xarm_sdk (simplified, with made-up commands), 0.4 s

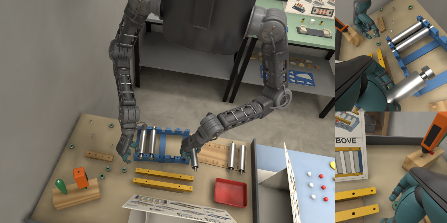R 423 -162 106, -6 36 -93, 89 -39 -22, 23, tips 15 21 124, 15 73 125, 7 43 74, -10 40 66. L 339 96 167, -10 27 -96, -33 90 29, 26, tips 15 -27 124, 21 -68 125, 4 -68 125, -13 -68 121. Base. Camera 981 114 1211, -61 -15 -78, -30 95 6
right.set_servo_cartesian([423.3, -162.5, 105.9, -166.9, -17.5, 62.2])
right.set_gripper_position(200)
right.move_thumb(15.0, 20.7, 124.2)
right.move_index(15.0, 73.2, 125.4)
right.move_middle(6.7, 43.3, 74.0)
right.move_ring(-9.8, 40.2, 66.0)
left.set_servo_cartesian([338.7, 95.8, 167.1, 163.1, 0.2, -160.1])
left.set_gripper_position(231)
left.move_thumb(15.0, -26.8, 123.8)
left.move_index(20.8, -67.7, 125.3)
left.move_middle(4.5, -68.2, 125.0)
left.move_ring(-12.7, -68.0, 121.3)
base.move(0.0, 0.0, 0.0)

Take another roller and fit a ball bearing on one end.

right.set_servo_cartesian([454.3, -198.0, 63.0, -179.1, -1.0, 71.8])
right.set_gripper_position(203)
right.move_thumb(15.0, 20.5, 124.2)
right.move_index(15.0, 73.5, 125.4)
right.move_middle(6.7, 43.3, 73.7)
right.move_ring(-9.8, 40.2, 66.1)
left.set_servo_cartesian([338.1, 96.9, 167.8, 163.3, 0.6, -193.5])
left.set_gripper_position(99)
left.move_thumb(14.7, -47.9, 116.9)
left.move_index(20.4, -53.8, 121.3)
left.move_middle(4.0, -62.3, 123.2)
left.move_ring(-12.2, -65.2, 120.8)
